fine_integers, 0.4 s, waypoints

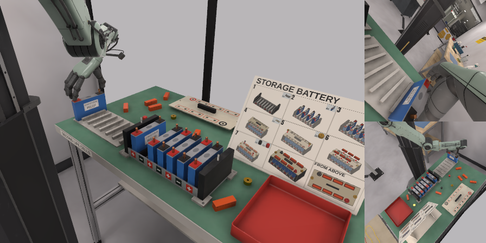R -159 513 985, -20 14 -97, -43 -90 -4, 115, tips 20 -19 144, 27 131 145, 5 132 146, -16 133 142. Base. Camera 418 -408 1414, -15 86 -49, 98 18 2
-15871,51331,98497,-29560,6605,3466,11520,1974,-1892,14367,2685,13114,14531,516,13165,14637,-1601,13281,14191,0,0,0

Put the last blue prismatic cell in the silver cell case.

-15959,51289,98870,-29703,6763,2898,11520,1966,-2151,14279,2686,13362,14405,516,13496,14543,-1599,13564,14001,-8,-1,5
